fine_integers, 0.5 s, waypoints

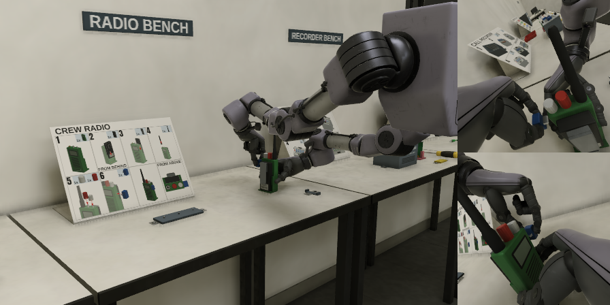R 642 77 842, -26 83 -50, 95 31 1, 54, tips 16 13 124, 24 82 125, 5 81 125, -12 43 55, -28 40 51. L 700 95 898, -2 -8 -100, -52 85 -6, 4, tips 15 -33 124, 21 -58 125, 5 -45 63, -12 -43 55, -28 -40 50. Base. Camera -640 875 1229, 88 -43 -19, -44 -90 -1
64205,7688,84234,-12781,-17745,-7519,5392,1581,1257,12426,2364,8165,12539,500,8133,12494,-1177,4271,5549,-2773,4008,5084,70027,9490,89811,8413,-29814,1144,370,1470,-3287,12401,2145,-5847,12518,500,-4466,6252,-1179,-4291,5537,-2777,-4021,5037,0,0,0

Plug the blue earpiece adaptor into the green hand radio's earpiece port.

64094,7657,83833,-12820,-17734,-7458,3891,1780,4680,11620,2566,6588,12363,300,6357,12094,-1166,4275,5542,-2752,4016,5078,69270,9365,89522,8954,-29428,1557,0,2176,-6050,11263,1943,-3226,11210,500,-4469,6244,-1168,-4295,5530,-2755,-4029,5030,1,2,0
